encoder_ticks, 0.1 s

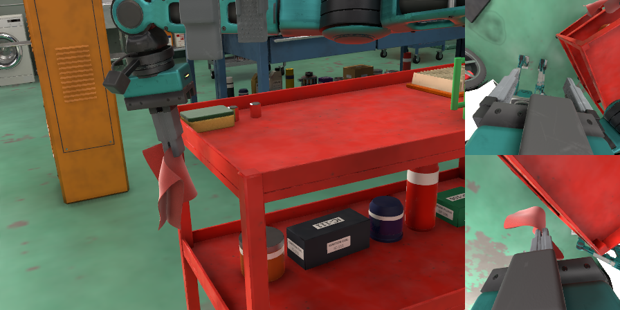R joints 81 20 -70 35 67 -100 93, 609 -287 856, -10 -9 -99, -98 -15 11, 2. L joints 114 0 -88 78 113 -96 79, 403 -74 1047, 0 0 -100, 0 -100 0, 94. Torso joints 123. Camera 215 338 1094, 40 -85 -33, -91 -40 -7
2972,2281,1253,2448,2815,914,3107,2,3342,2052,1041,2930,3333,950,2945,94,123

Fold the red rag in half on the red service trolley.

2972,2278,1260,2443,2811,917,3156,0,3342,2052,1041,2930,3333,950,2945,94,123
